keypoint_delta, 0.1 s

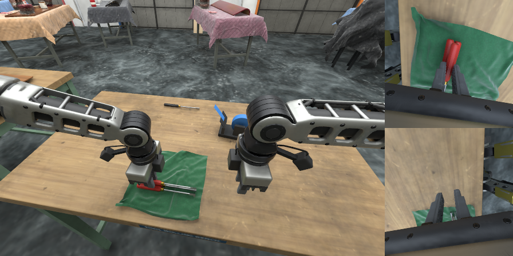R 121 376 203, 0 100 0, -9 0 -100, 22. L -119 440 247, 0 100 -1, 16 1 99, 13. Base. Camera 1327, 0 68 73, 100 0 0

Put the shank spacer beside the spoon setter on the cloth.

R500500500500500500500500500 L500501500500499493502500506 B500500500
